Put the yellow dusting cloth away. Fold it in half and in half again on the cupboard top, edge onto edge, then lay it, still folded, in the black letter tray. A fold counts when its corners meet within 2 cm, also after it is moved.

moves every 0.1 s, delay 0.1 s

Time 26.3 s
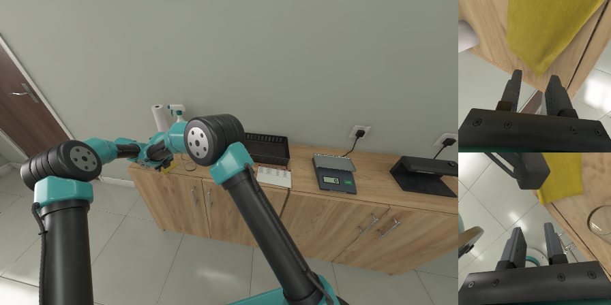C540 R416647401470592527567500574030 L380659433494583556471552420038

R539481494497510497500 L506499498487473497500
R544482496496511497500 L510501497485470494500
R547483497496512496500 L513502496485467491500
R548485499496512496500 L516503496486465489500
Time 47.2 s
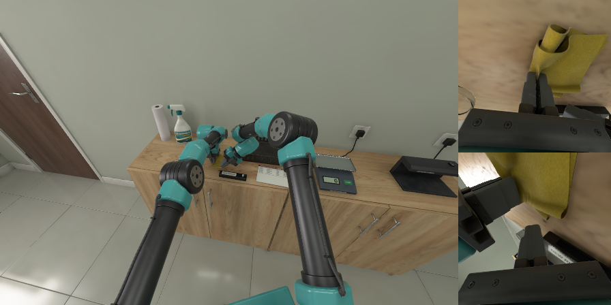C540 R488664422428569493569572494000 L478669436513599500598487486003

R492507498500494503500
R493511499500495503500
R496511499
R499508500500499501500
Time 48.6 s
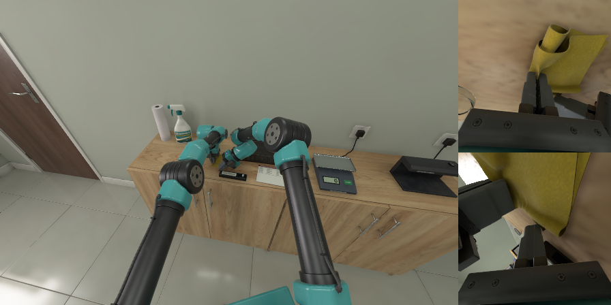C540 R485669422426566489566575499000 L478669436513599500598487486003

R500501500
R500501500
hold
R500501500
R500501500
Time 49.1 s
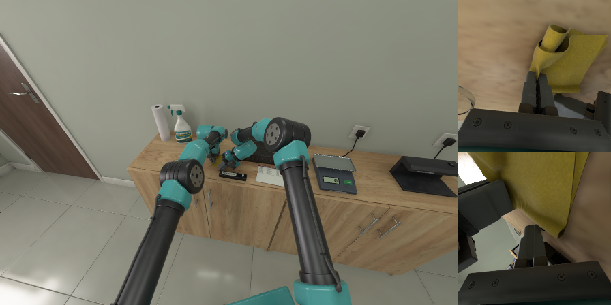C540 R485670422426566489566575499000 L478669436513599500598487486003

R500501500
R500501500
hold
hold
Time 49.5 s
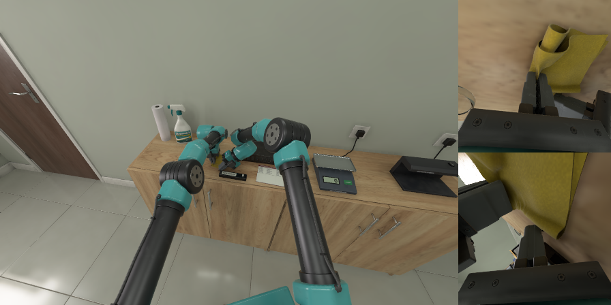C540 R485670422426566489566575499000 L478669436513599500598487486003

R500501500
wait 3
R500501500 L498500500500500501500
L495501501501501503500
L492501501501502504500
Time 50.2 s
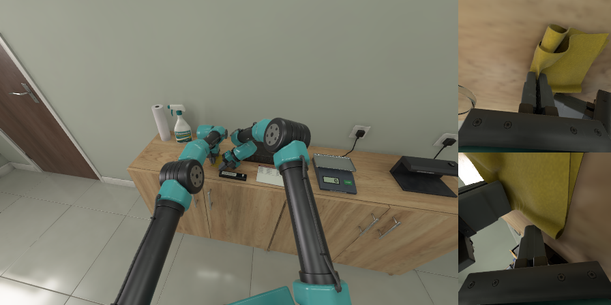C540 R485670422426566489566575499000 L477669436512599500598488486003

L491500501501502505500
L490501501501502506500
L490501501501502506500
L490501501501501505500
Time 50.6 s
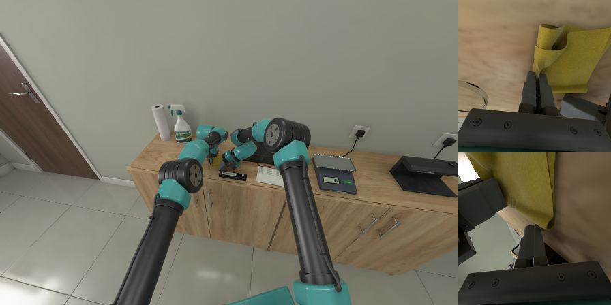C540 R485670422426566489566575499000 L474669436506600501598494483003

L493501500501501504500
L495501500500501503500
L496500501500501503500
L497500501
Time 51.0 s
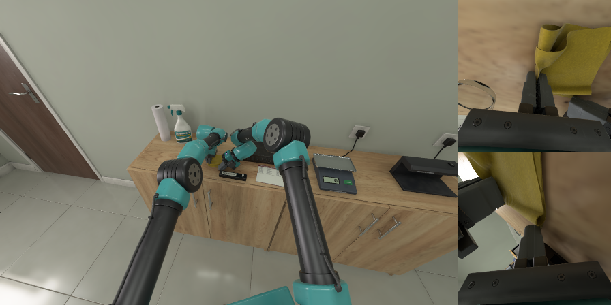C540 R485670422425566489566575499000 L471670436500600502598501481003

hold
hold
R500501500
R500500500
R500494500501500499500
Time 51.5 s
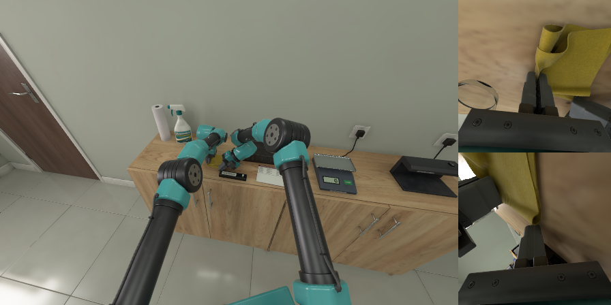C540 R485671422426566489566575499000 L470670436499600502598502481003

R499489500 L502500500500500499500
R499491500 L507500499499500496500
L512500499499500493500
L513500499499500492500
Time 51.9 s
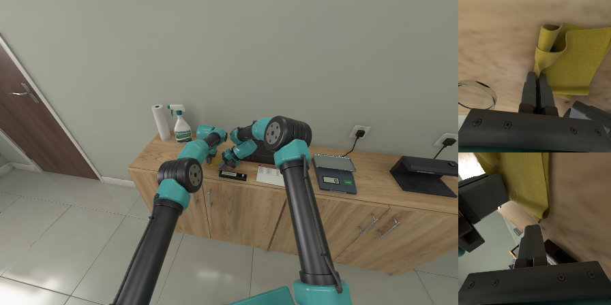C540 R485668422426567489567574499000 L471669436500600502598500481003

L511499499499500493500
L506500499499500496500
hold
L500500500
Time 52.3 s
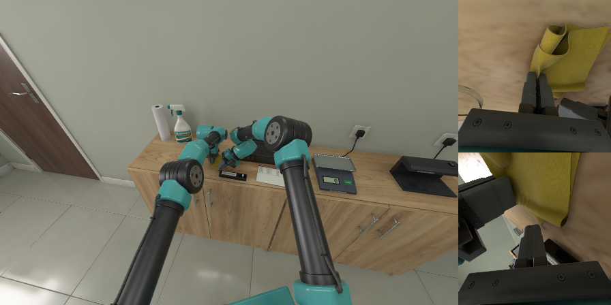C540 R485668422426567489567574499000 L476669436510599500598490481003

hold
L500499500500500499500
R496500499 L500499500499500495500
R491499498499500500500 L500499500498500490500
R490500498 L500500500498500490500
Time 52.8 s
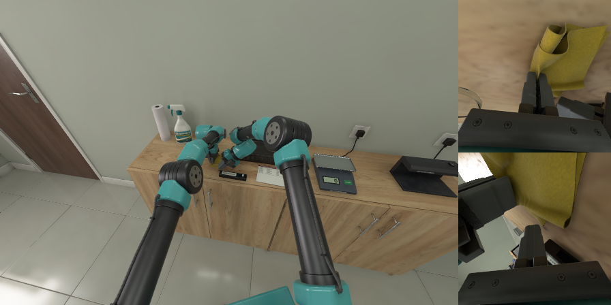C540 R484668422426567489567574499000 L476669436516599499597484481003

R493503499 L500499500499500493500
R496505500
R498506500
R500504500
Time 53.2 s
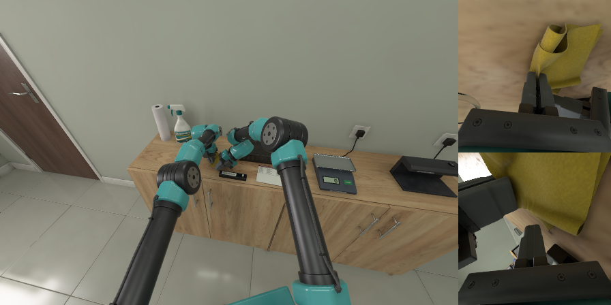C540 R481669421426567489567574499000 L476669436524597497595476481003

hold
hold
R501501500
R501503500
R500505500501500501500
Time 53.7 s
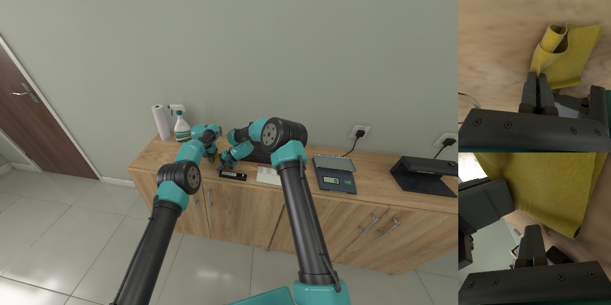C540 R481670421426567489567574499000 L476669436524597497595476481003

R500504500
R500503500
hold
R502503500
R506502501
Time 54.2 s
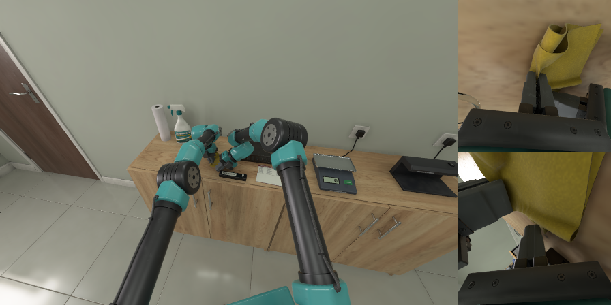C540 R481671421425566489566575500000 L476669436524597497595476481003

R509502502
R509502502
R507502501
R504502501
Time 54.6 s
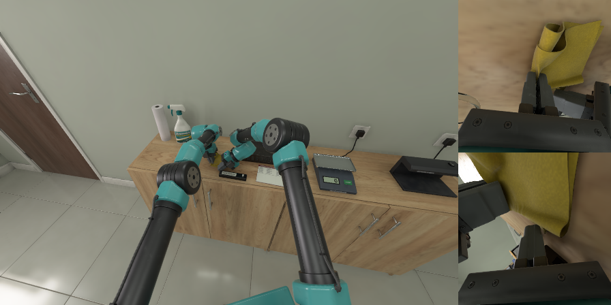C540 R484671422425566489566575500000 L476669436524597497595476481003

hold
hold
hold
L497501500501502503500
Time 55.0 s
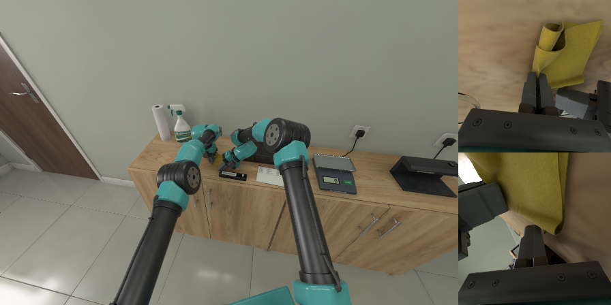C540 R485671422425566489566575500000 L476669436524597497595476481003

L495501500502504506500
L495501500502505507500
L496501500502504507500
L497501500502503505500
